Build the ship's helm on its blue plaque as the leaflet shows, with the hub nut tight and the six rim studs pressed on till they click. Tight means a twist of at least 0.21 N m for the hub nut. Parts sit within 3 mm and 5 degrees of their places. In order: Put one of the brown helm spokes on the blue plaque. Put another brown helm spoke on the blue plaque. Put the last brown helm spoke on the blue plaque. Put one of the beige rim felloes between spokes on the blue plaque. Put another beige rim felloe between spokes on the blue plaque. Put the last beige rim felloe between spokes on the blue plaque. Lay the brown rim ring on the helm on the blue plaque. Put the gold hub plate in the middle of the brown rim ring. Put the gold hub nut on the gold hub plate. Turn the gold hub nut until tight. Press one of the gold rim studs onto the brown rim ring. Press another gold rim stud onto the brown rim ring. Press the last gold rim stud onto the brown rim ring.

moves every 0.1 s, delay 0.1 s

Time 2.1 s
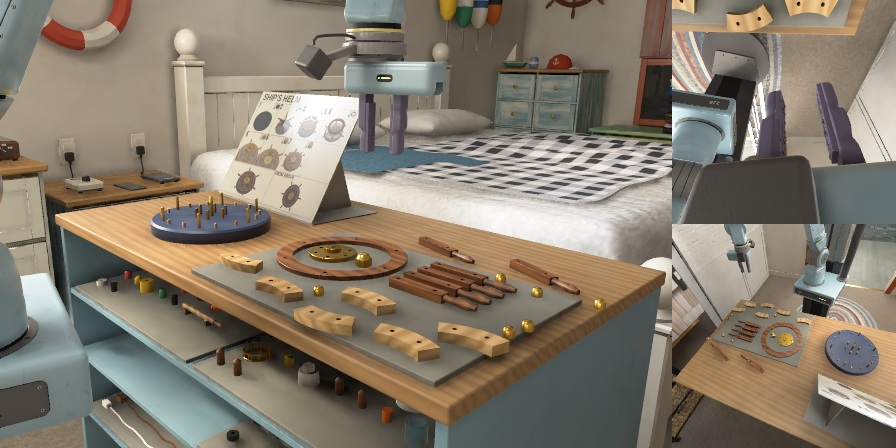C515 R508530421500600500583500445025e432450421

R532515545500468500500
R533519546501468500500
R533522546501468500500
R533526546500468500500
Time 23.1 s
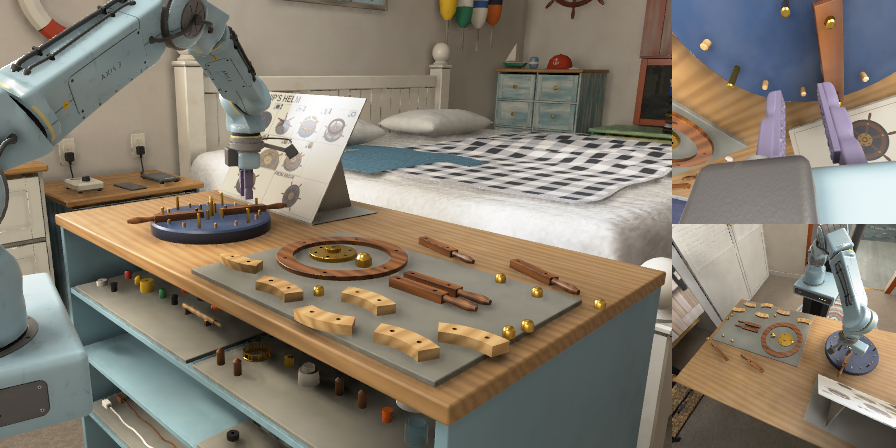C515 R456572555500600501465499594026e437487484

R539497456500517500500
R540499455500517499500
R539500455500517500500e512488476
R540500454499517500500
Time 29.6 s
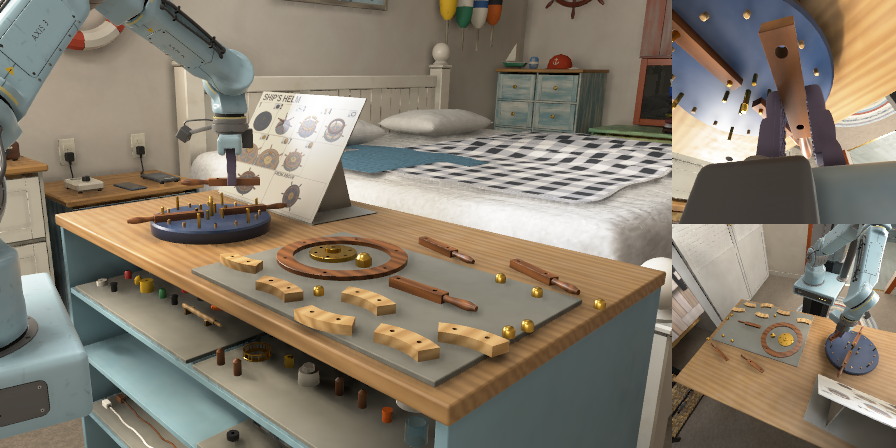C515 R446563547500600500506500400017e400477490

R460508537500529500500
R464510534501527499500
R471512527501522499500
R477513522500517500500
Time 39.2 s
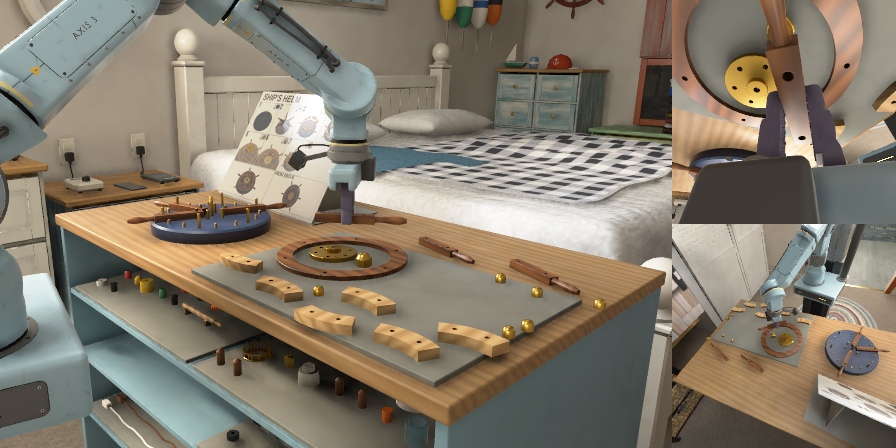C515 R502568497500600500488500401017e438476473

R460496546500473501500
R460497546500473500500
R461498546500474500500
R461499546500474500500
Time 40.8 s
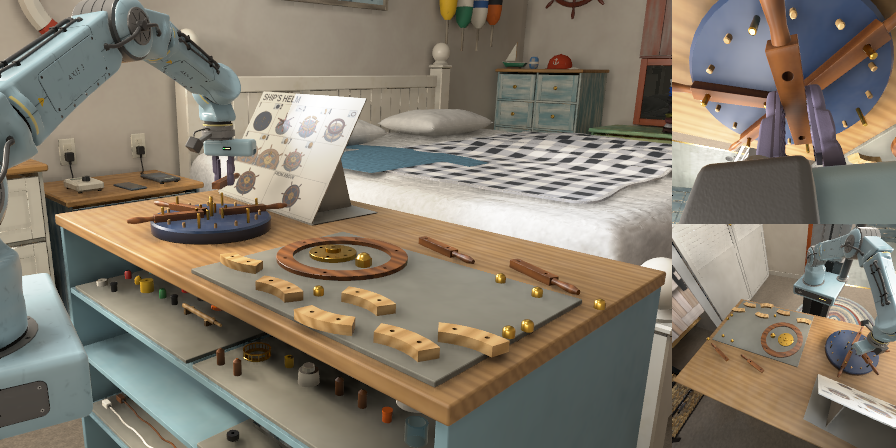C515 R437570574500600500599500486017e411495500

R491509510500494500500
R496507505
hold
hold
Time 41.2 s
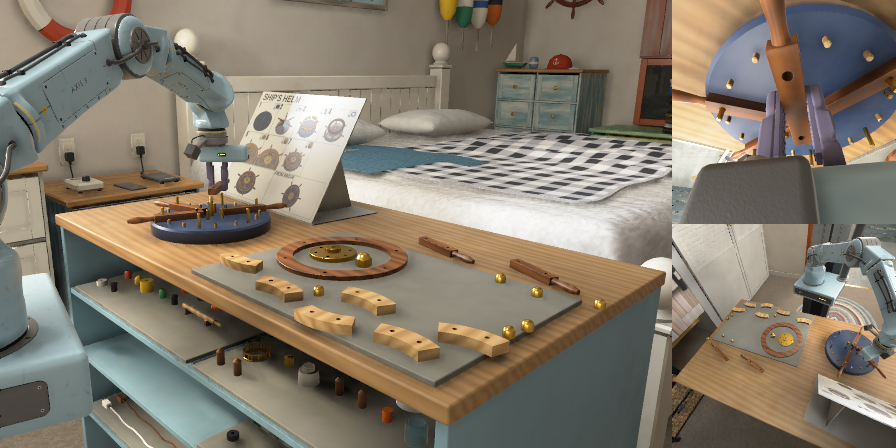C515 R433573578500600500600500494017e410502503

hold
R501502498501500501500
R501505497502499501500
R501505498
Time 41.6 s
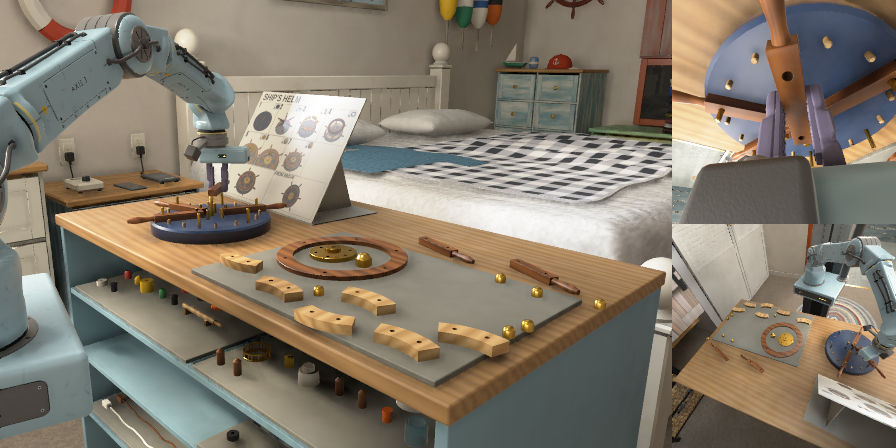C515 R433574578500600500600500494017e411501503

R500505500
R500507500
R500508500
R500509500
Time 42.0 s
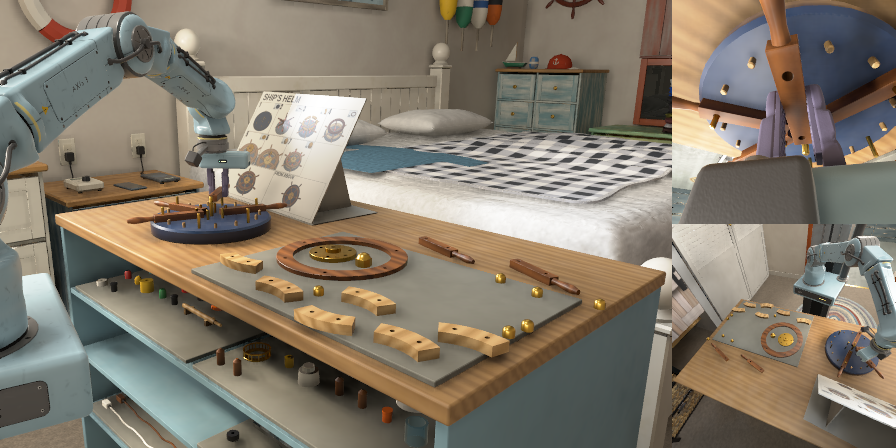C515 R434577578499600502600501495017e411501503

R500510500
R500511500
R500510499
R500508500
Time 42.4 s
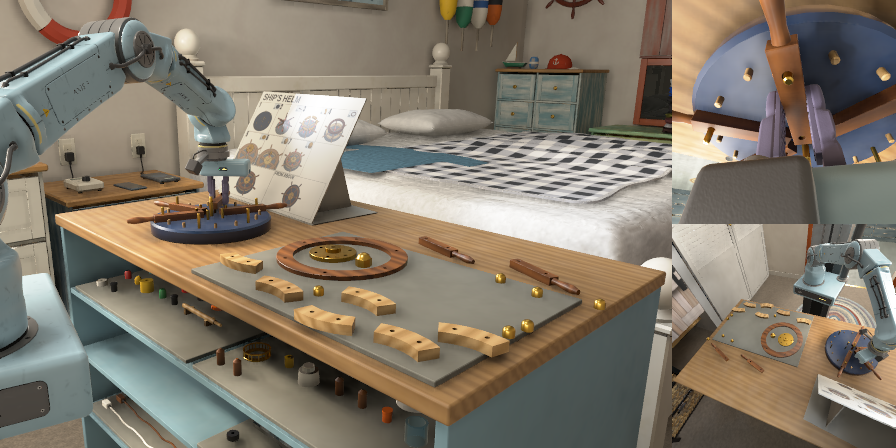C515 R434581578499600501600501495017e411503504

R500505500
R500503500
hold
hold
R500500500500500500514
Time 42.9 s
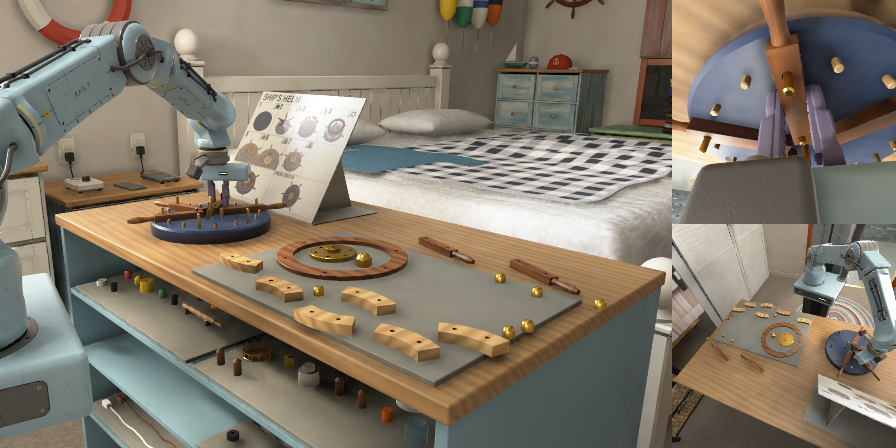C515 R434583578499600502600501495017e411504504

R500500500500500500511
hold
hold
hold
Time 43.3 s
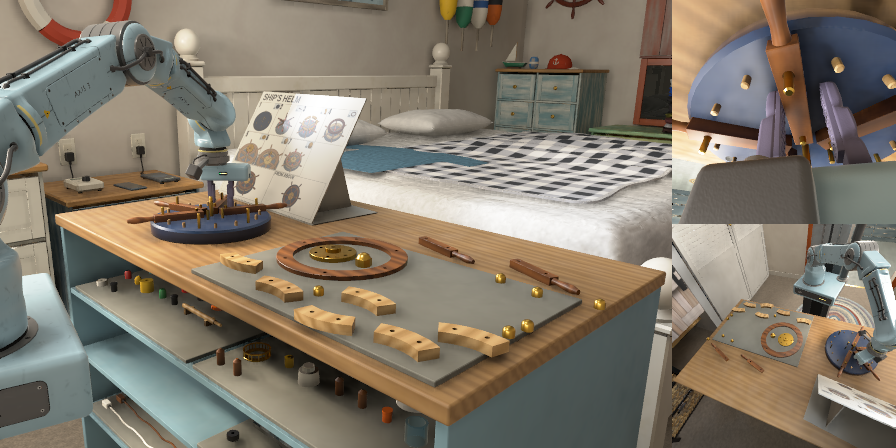C515 R434583578499600502600501495028e411504504

R499499499
R498495499
R499488500
R502483499
R506483497500499500500
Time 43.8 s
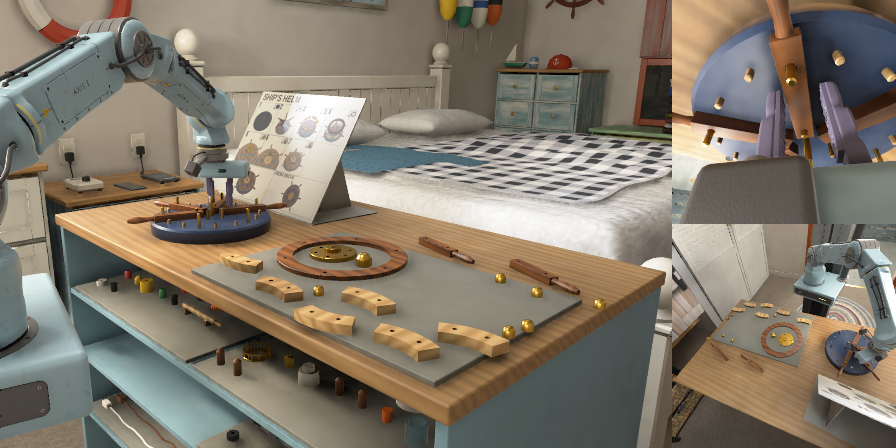C515 R433580577500600502600501495028e411502503

R515484493500498499500
R526487487500497498500
R539490480501495498500
R549492476501494498500e521484485
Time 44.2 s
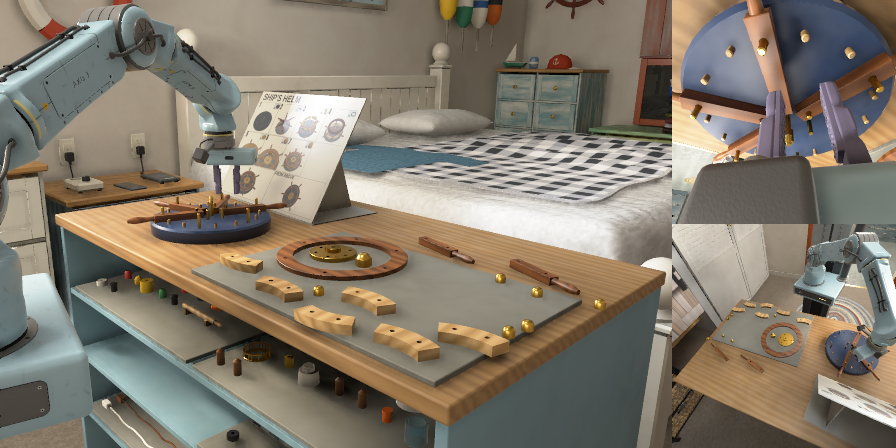C515 R440574574501600502600499497028e414497500

R554494473501493497500
R555497472501492497500
R556499471501493497500
R557500472501493497500
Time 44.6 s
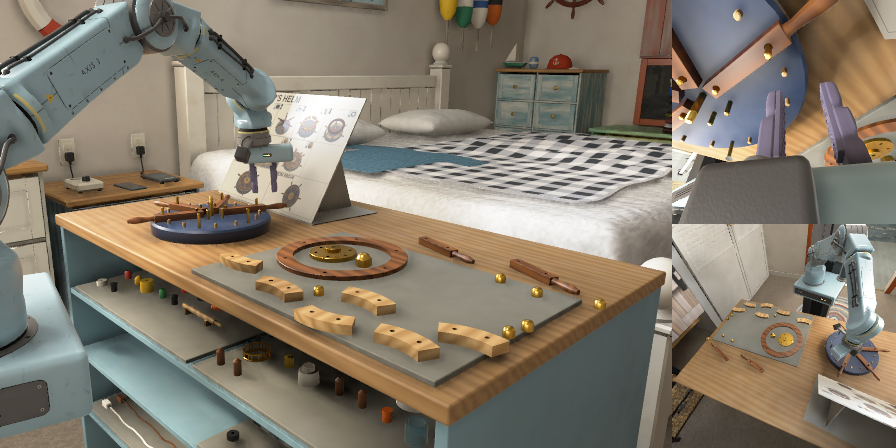C515 R462571562505600504600495508028e424491493

R557500472500493497500
R557500471500493496500
R557500471501492496500
R557500472501492497500
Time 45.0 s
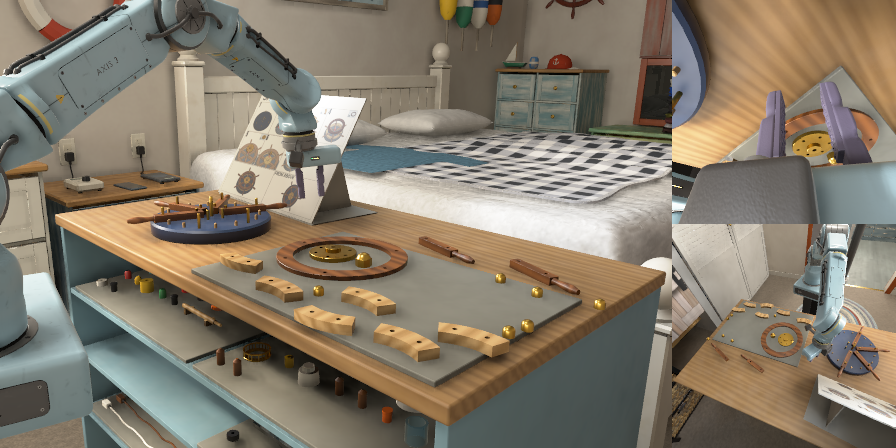C515 R487571549509599505598490519028e438491486

R558501471500493497500
R556502472500493496500
R556502472501493496500
R557505471501493496500
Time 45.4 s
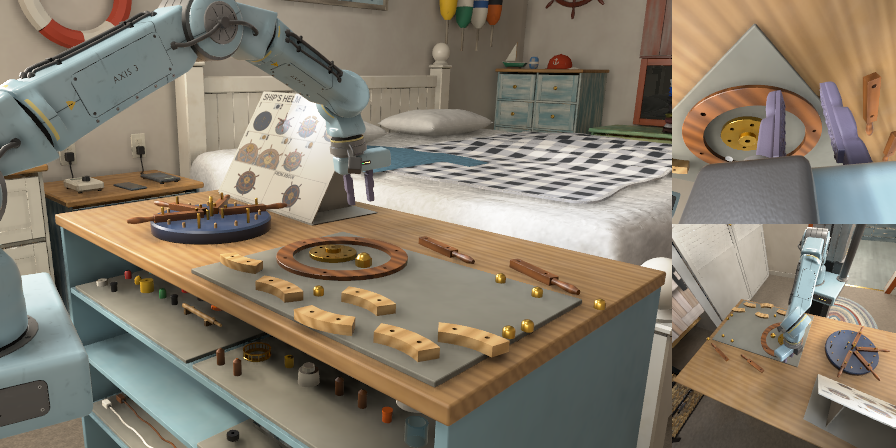C515 R512571537514599507594485530028e451495478

R554507473500493496500
R549509476500494497500
R540512480500495498500
R531514484500496498500
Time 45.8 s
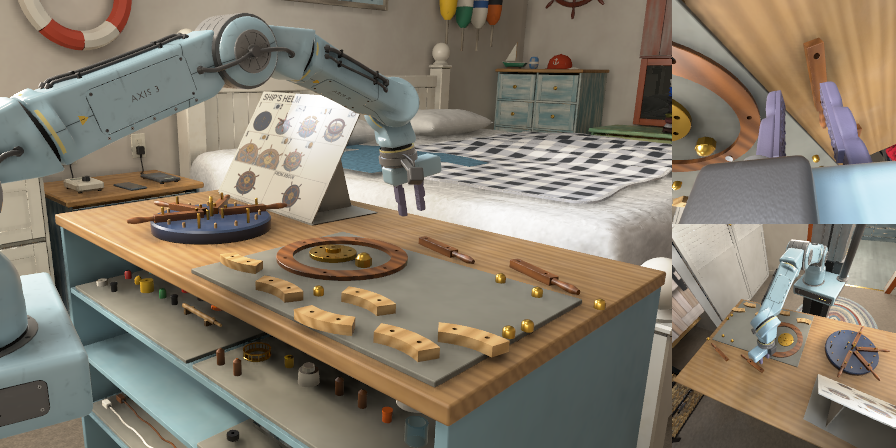C515 R535574525518598509590480539028e464505471

R521513490500497498500
R512511494
R506508497
hold
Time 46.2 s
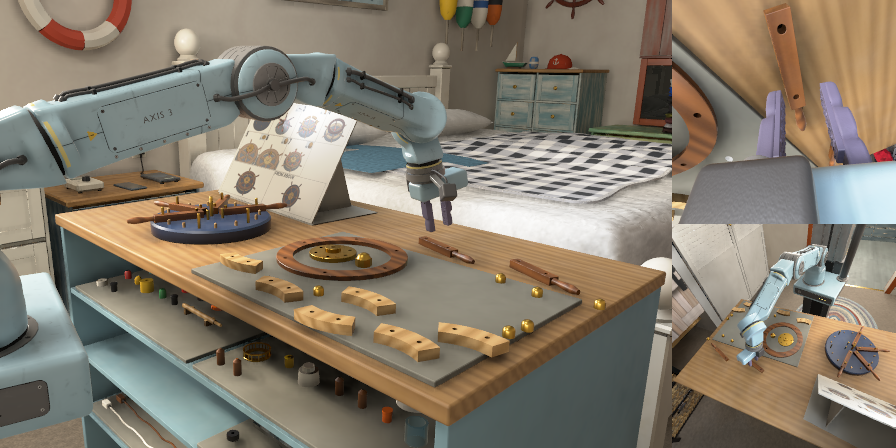C515 R545579519520598510587478543028e470514468

hold
hold
hold
R499506501
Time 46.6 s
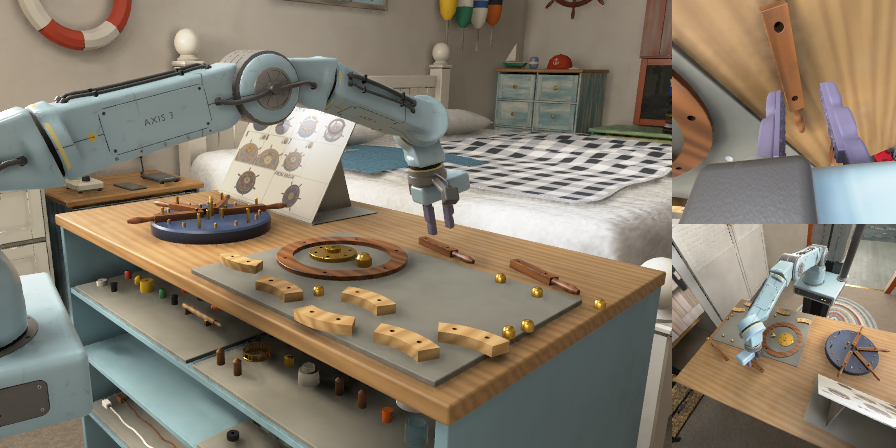C515 R546580519520598510587478543028e470515468

R499512501501500500500
R500515501
R500515499
R500512500
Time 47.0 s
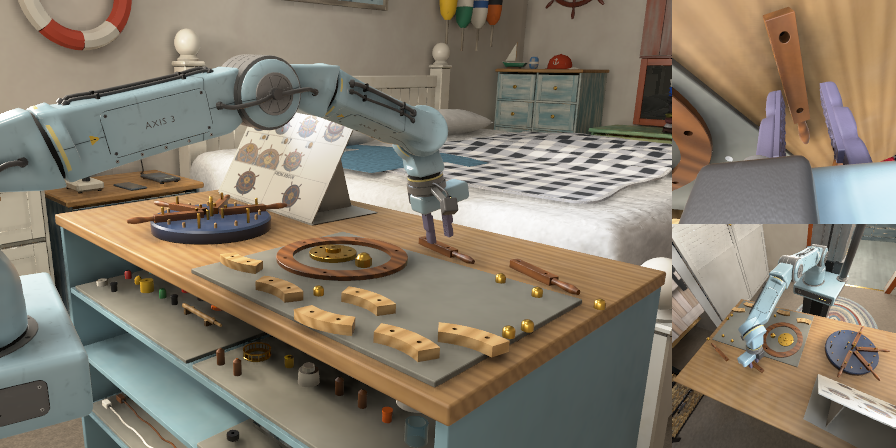C515 R546585519520597511587477543028e471517468

R500508500
R500504500
hold
hold
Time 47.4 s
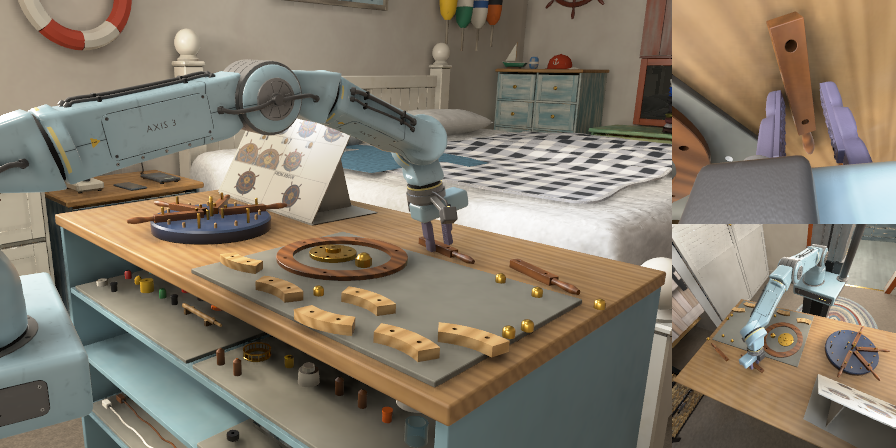C515 R545588519520597510587478543028e471518468

hold
R500499500500500499472
hold
R500500500500500500500
hold
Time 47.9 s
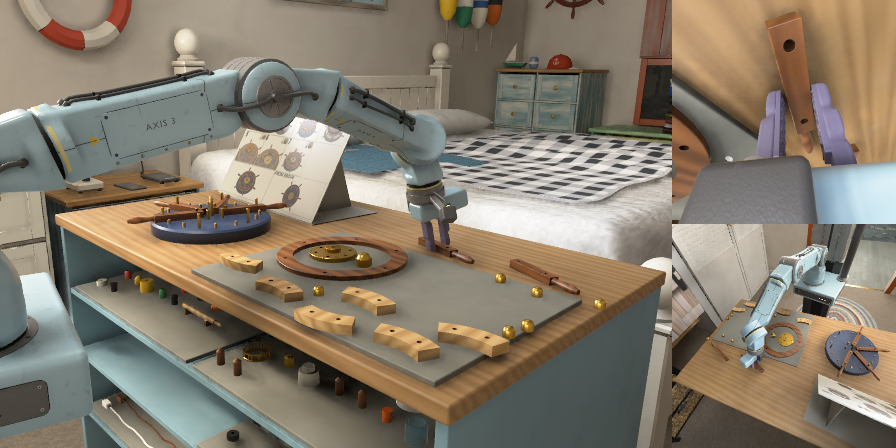C515 R545588519521597511587477543019e471517468

hold
hold
R499498500
R499490500
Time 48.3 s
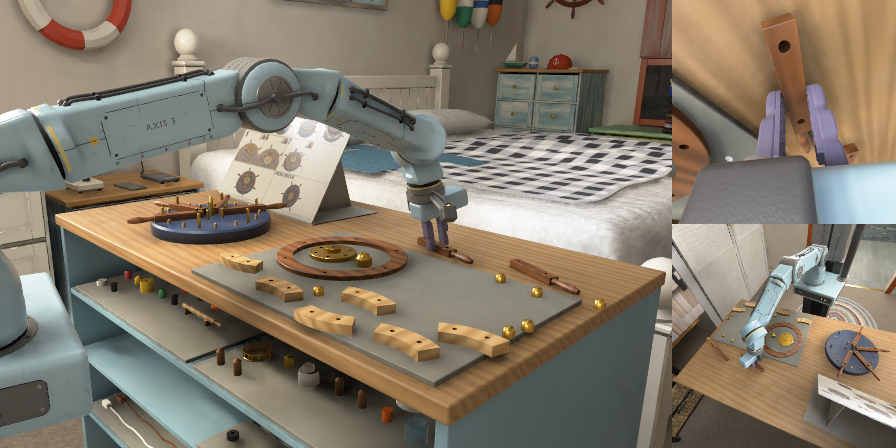C515 R546588519521597511587477543018e471518468

R494482501500501500500
R485476503500502500500
R472475505500504501500
R460476507499505501500
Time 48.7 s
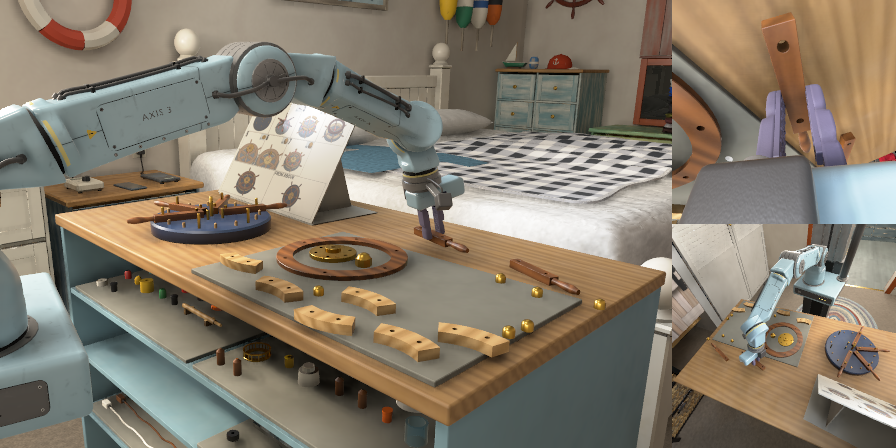C515 R542581520521597510588477542017e469510468

R450479509499506501500
R444482511499507501500e461457510
R442485511500508501500e458462511
R439487511500508501500
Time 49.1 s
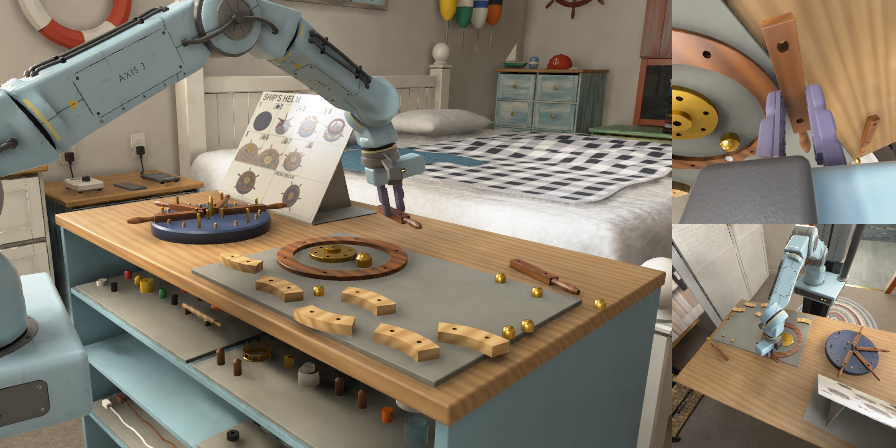C515 R522572524520598508592478533017e455491471

R438490511499508501500
R439492511499508501500
R438494512499508501500
R439494511499508500500
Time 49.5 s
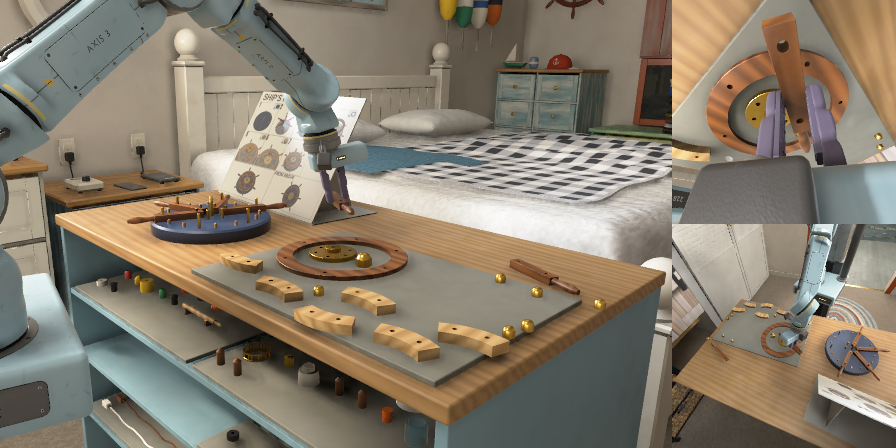C515 R495567529520598505595479522017e437477475

R438496512500508500500
R438497512500508501500
R439499511499508501500
R439501511499507500500
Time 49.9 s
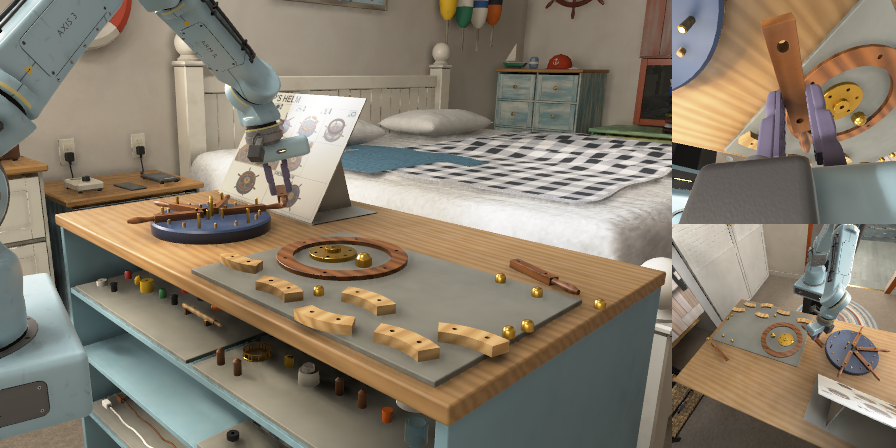C515 R472566533520598503597480511017e419470478

R443503511500507500500
R448505510500507500500
R456508508499506501500
R465510506499504501500
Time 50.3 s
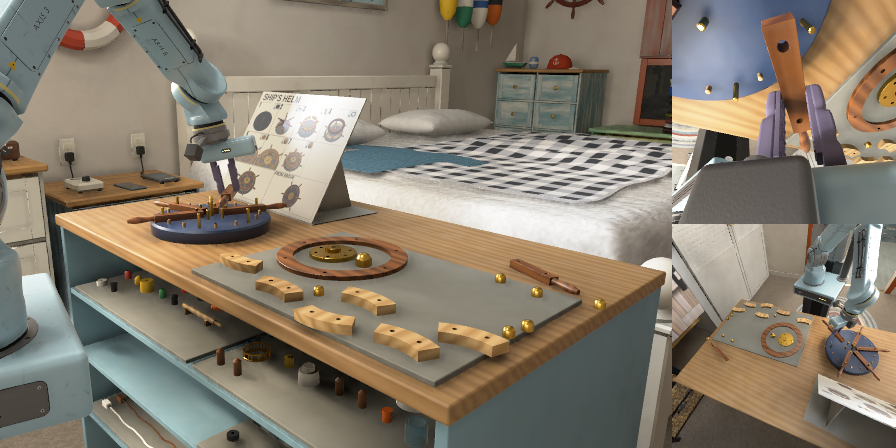C515 R443567539520598500598480499017e404468481

R477510504500503500500
R487510503
R494507501
hold
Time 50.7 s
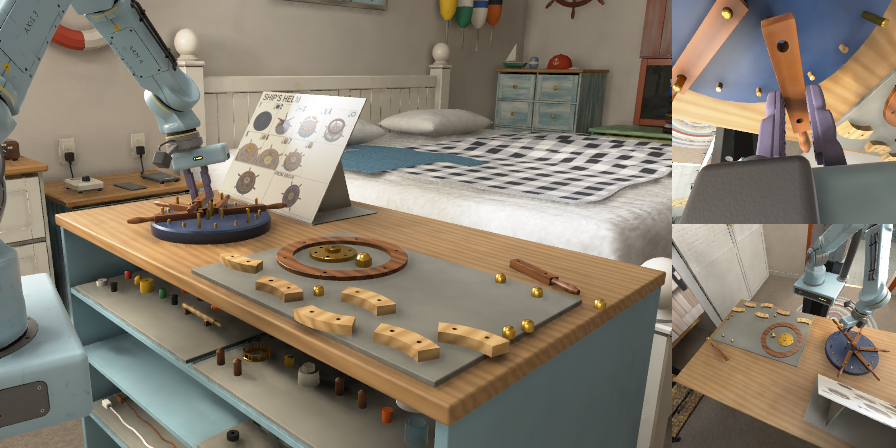C515 R432571541519598499598481494017e397470484

hold
hold
R501502500500500505500
R501503500500501509500
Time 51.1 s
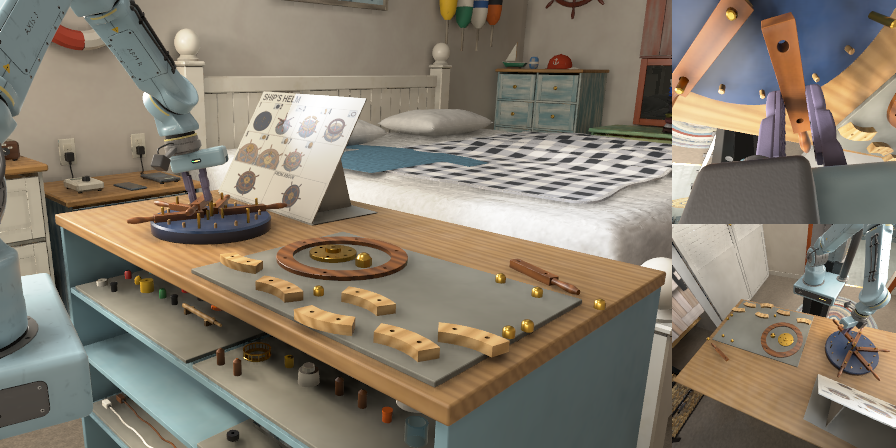C515 R431572541519598499598481494017e397470484

R502503500
R500503500500500502500
R499504500
R501505500
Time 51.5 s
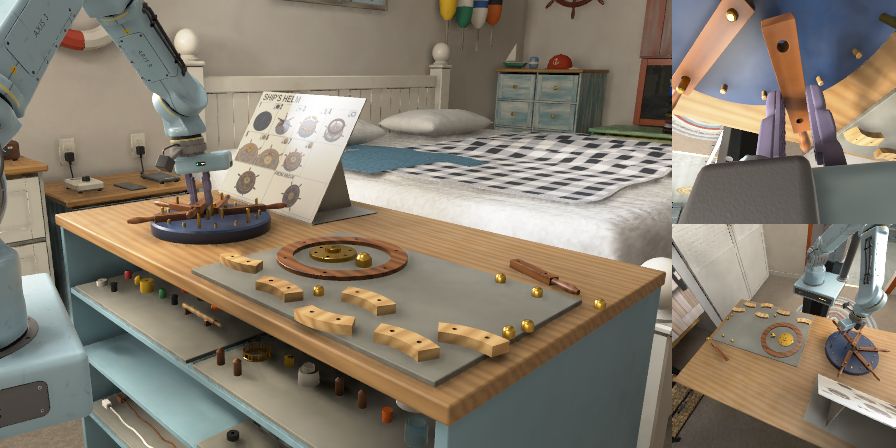C515 R432573541511599499599489494017e402471484

R500506500
R500507500
R500509500
R500510500
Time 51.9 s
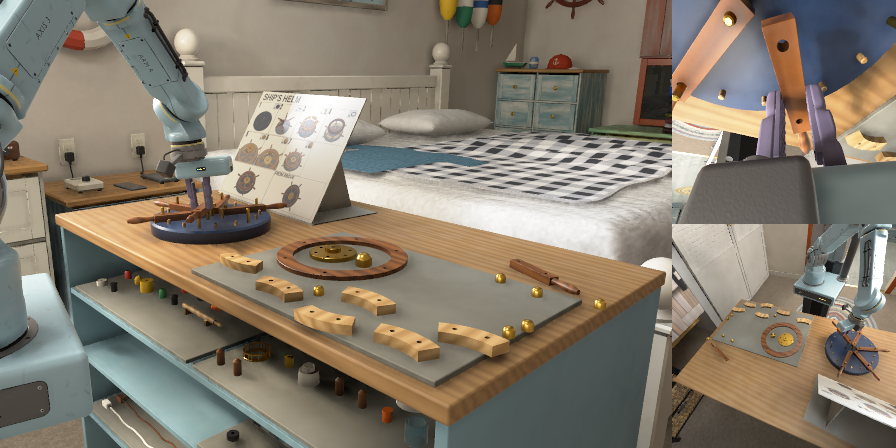C515 R432576541511599499599489494017e402472485

R500512500
R500510500
R500507500
R500505500
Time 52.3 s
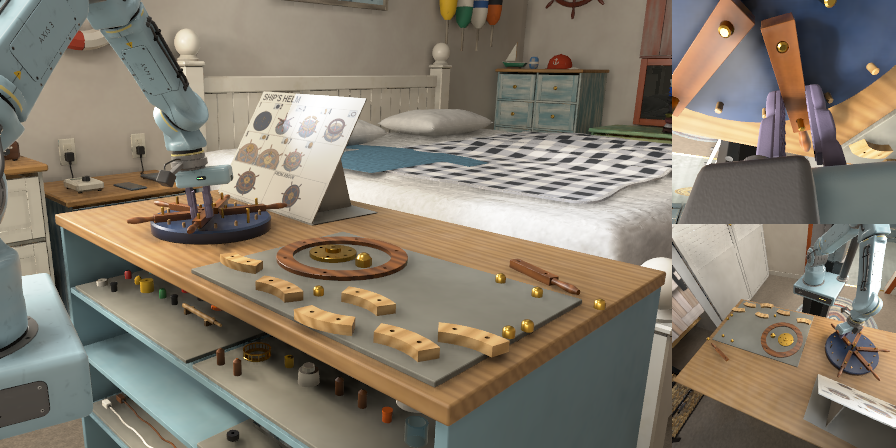C515 R432580541511599499599489494017e403474487

hold
hold
R500502500501500500526
hold
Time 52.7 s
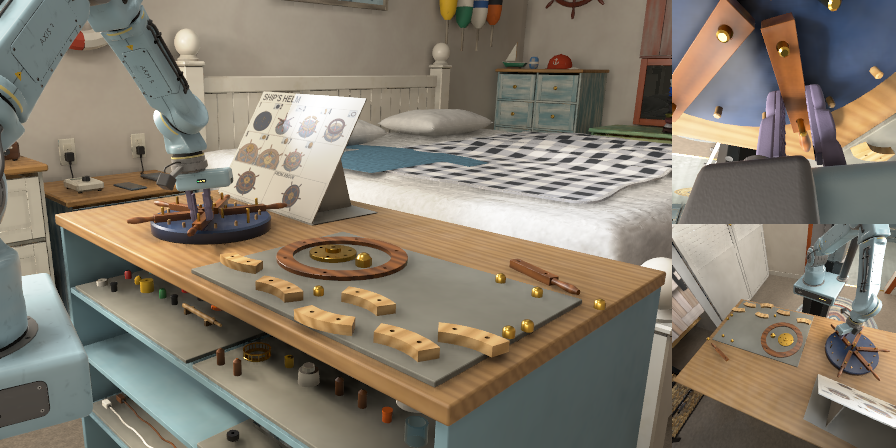C515 R432581541511599499599489494017e403475488

hold
hold
hold
hold
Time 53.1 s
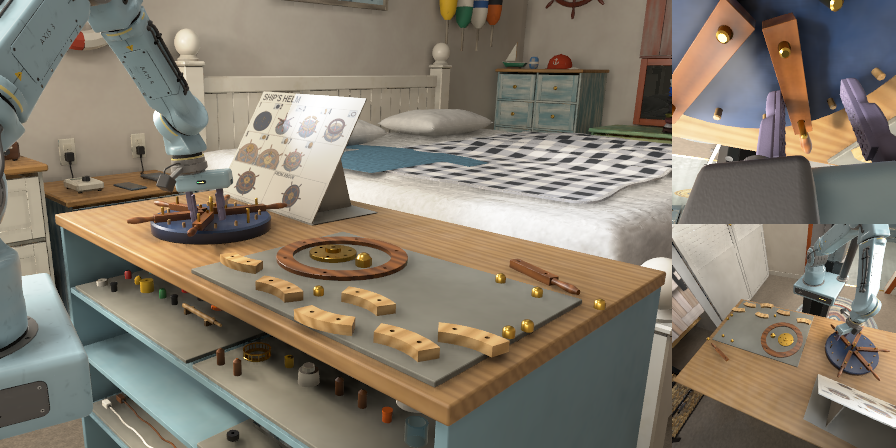C515 R432582541511599500599489494043e403475488

hold
R500499500
R500497500
R500491500
R501485500
R507483497499499500500
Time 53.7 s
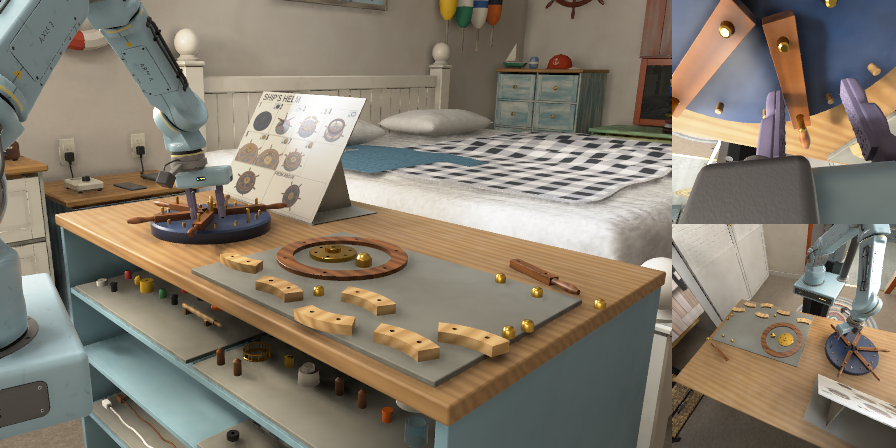C515 R432579541511599500599489494043e403474487

R516485494499497499500e503493493
R529488489498495498500
R540490484498494497500
R552492479497492496500
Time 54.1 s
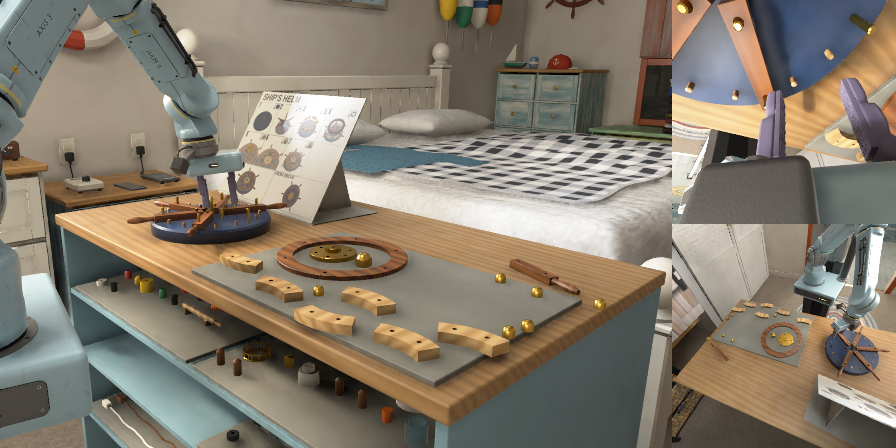C515 R441573538513599498599487499043e405471484

R557495476496491496500
R560497476496490496500
R560499476496490495500
R560500475496490495500
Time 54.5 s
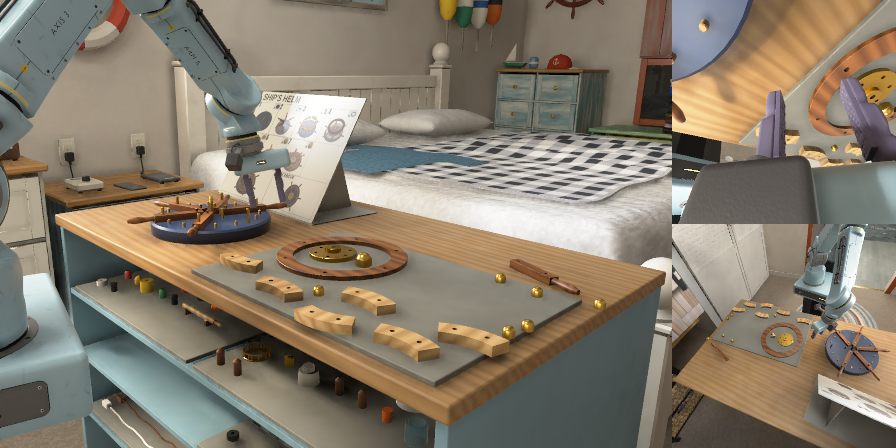C515 R466571527520598495597481514043e416470479

R561500475496491496500
R560500476496491496500
R559500476496491495500
R560500475496491495500
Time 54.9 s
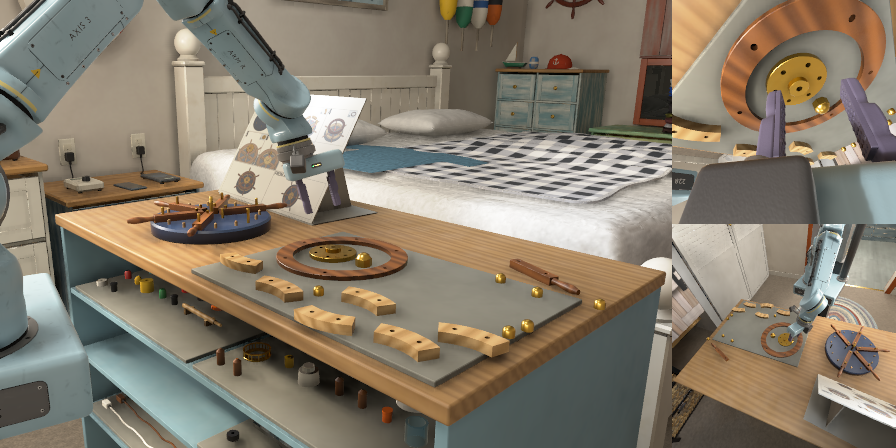C515 R492571516527596492593476529043e430473476

R561499475495490496500
R560500475495490496500
R559500476495491496500
R559500476495491496500
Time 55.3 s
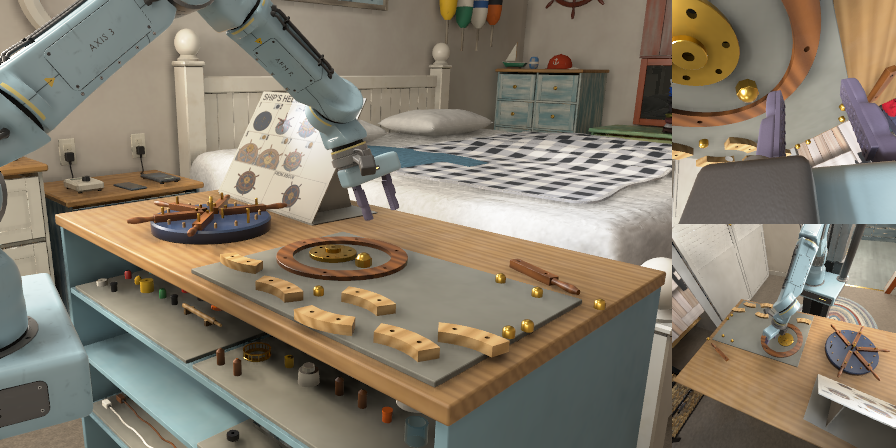C515 R518571505534593490586474544043e444479471

R560500476495491496500e530522491
R559500476495491496500
R560501476494491496500
R560503475494491496500
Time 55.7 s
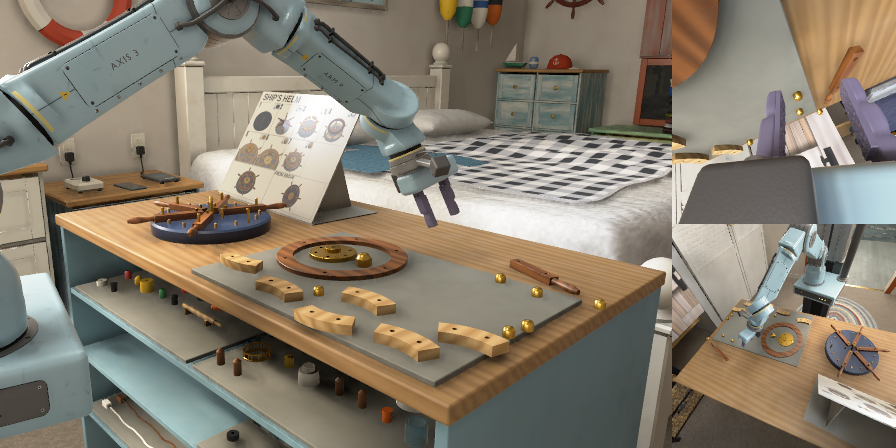C515 R544571494541590487577474558043e458488466

R558506477494492496500
R554508478495492497500
R547510482495493497500
R537512485496495497500
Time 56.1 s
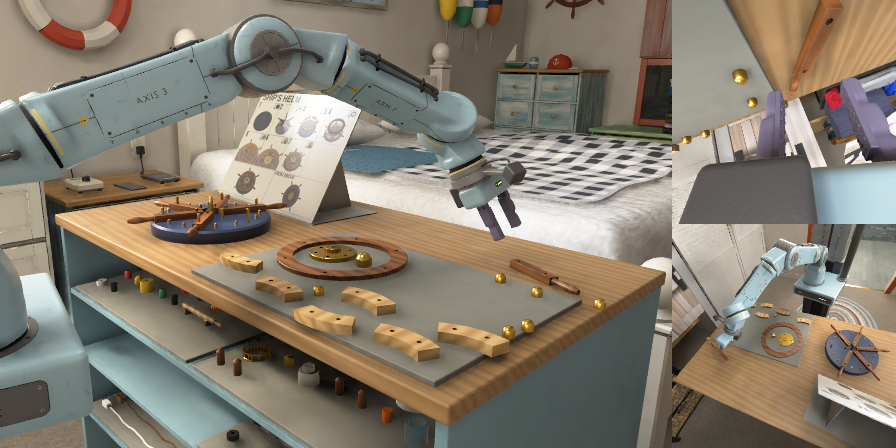C515 R566573484546588484569476568043e472505459

R528514490497496498500
R517512494
R509510497499499499500
R503506500500499499500
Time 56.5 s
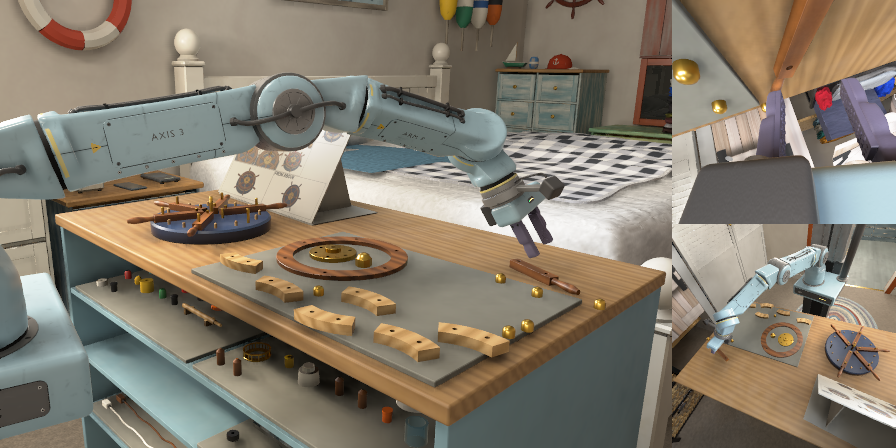C515 R579578479549586483564478573043e480523455

hold
R500499500
hold
R500501500
R500506500
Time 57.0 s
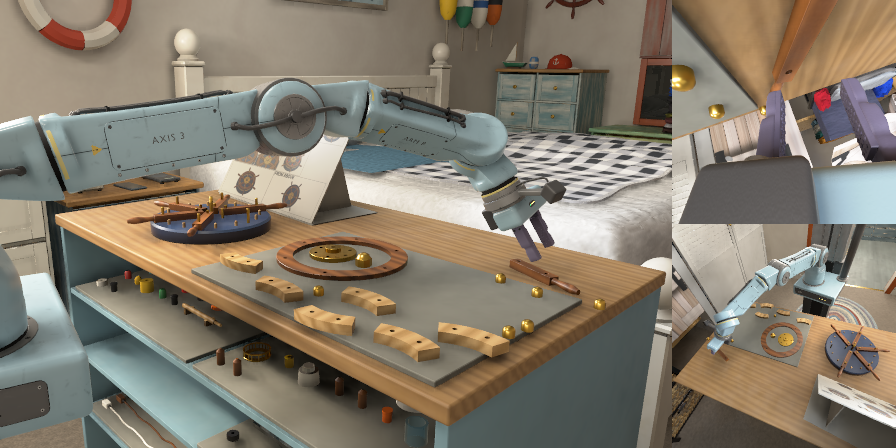C515 R580579479550585483564477574043e480525455

R500511500499500500500
R500515500
R500515500
R500512500
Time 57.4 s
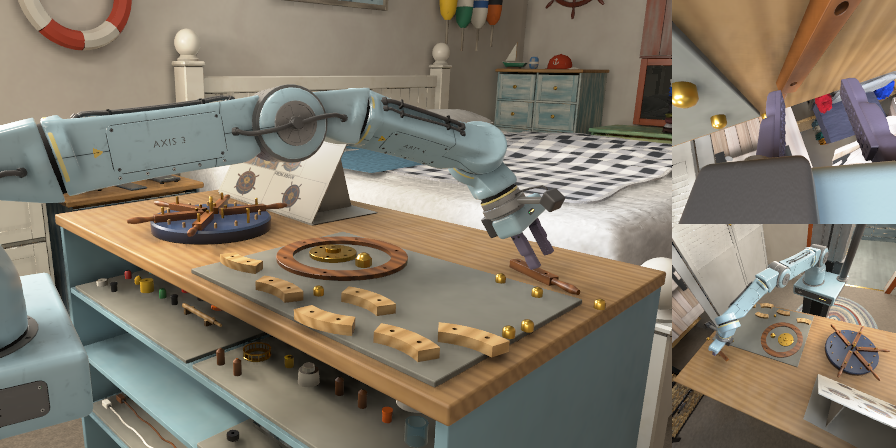C515 R580583479550585483564478574043e480527456

R500507500
R500503500
hold
hold
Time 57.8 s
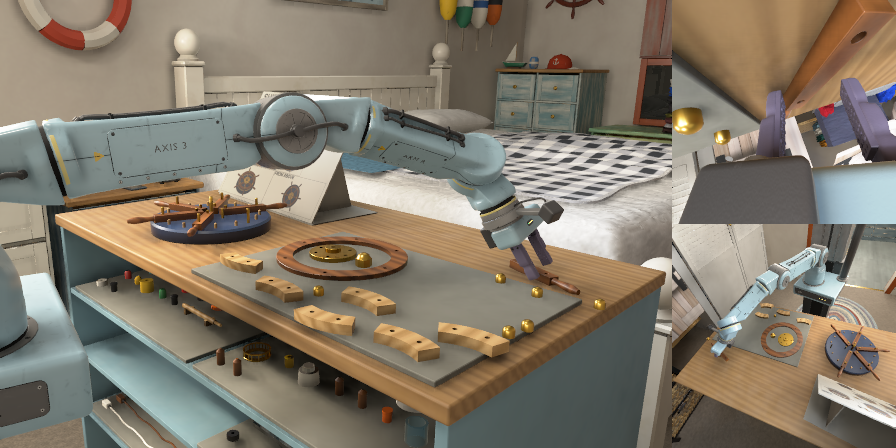C515 R580587478550585483564478574043e481529456

hold
R500500500500500500460
R500500500500500500460
R500500500500500500460
hold
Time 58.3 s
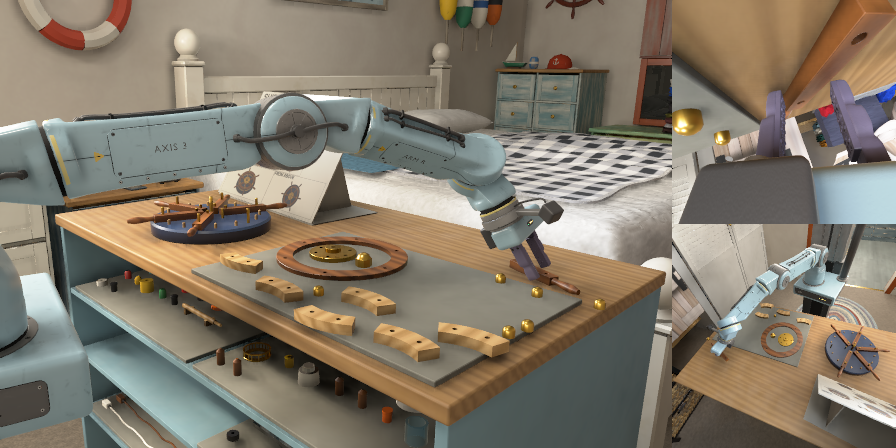C515 R580587479550585483564478574030e481529456

hold
hold
R500497500
R499490500
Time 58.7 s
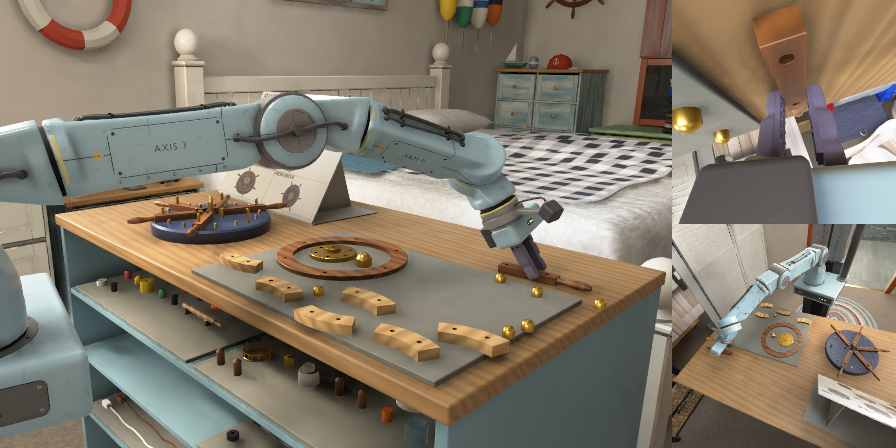C515 R580587479550585483564478574018e481529456

R495481503
R487476507500499500500
R475475513
R463476519499499501500
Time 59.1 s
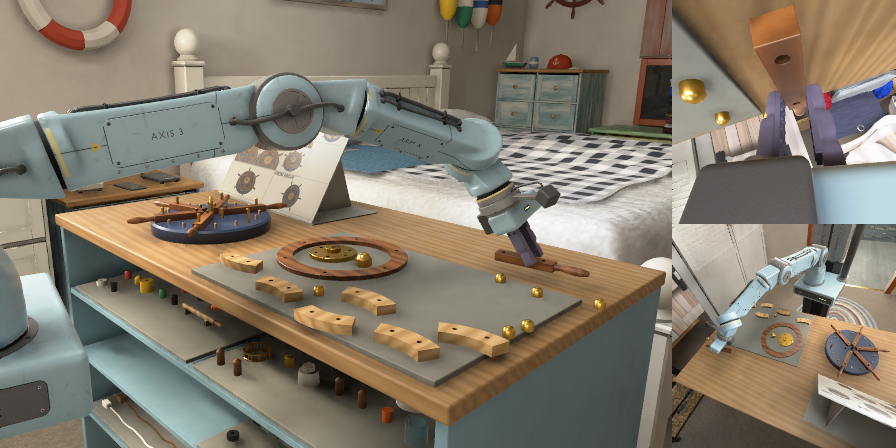C515 R577580480550585483563478574017e479521457

R454479523498499501500
R448482526498498501500
R445484528498498502500
R444487528
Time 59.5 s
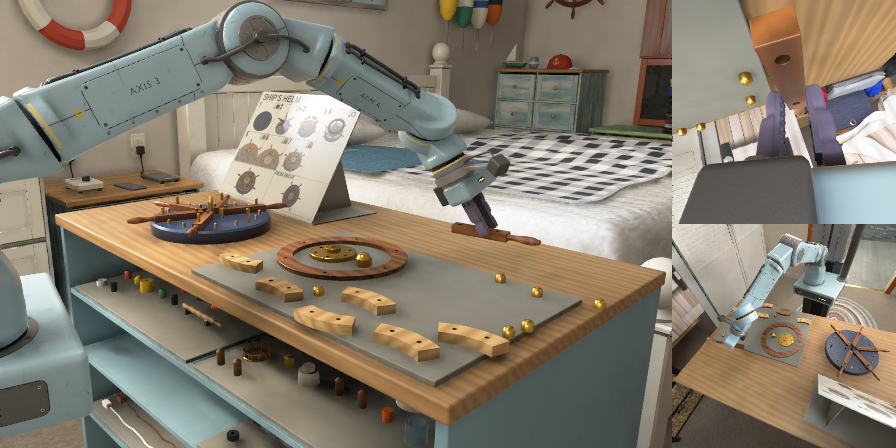C515 R558571490550585483562480576017e466498464

R445490528498499501500
R444492529498498501500
R445493529498498502500
R444495529498498502500
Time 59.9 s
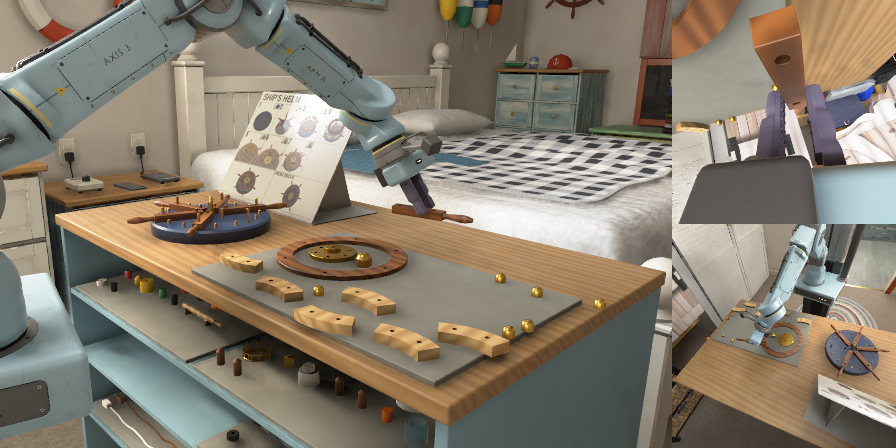C515 R534566502549586482560482578017e449485472

R444496529
R443497529498498501500
R444498529
R444499529498498501500
